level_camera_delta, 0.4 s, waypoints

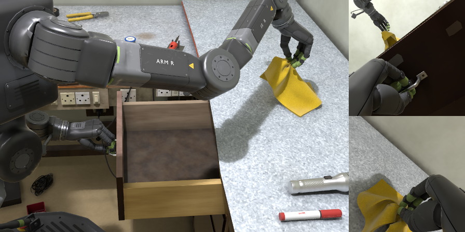R 357 583 1076, 0 100 0, 99 0 17, 0, tips 21 46 122, 21 61 127, 5 51 124, -13 48 122, -28 49 109. L -156 837 946, 65 76 1, -76 65 -7, 0, tips 16 -50 121, 23 -54 125, 5 -47 122, -10 -43 56, -22 -42 51. Camera 1487, 2 60 80, 100 -4 0

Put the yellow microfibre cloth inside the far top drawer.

R431425475499501501500t501534478i498468486m499490495r500500500l500500500 L499499500500500500501t506467477i496520490m499512492r500500500l500500500
